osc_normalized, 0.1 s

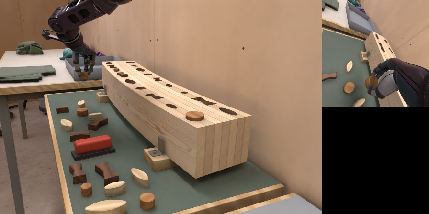R 383 -36 923, 0 0 -100, 95 30 -1, 24, tips 12 21 104, 20 57 105, 5 58 105, -8 35 48, -18 35 44. Base. Camera -178 -921 1126, 70 64 -31, 68 -73 1

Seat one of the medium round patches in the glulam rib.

[0.115, -0.070, 0.052, 0.000, 0.002, -0.023, 0.79, 0.000, 0.009, -0.003, -0.003, -0.006, 0.000, 0.000, 0.000, 0.000, 0.001, 0.007, -0.005, 0.000, 0.000, 0.000, 0.000, 0.000, 0.000]
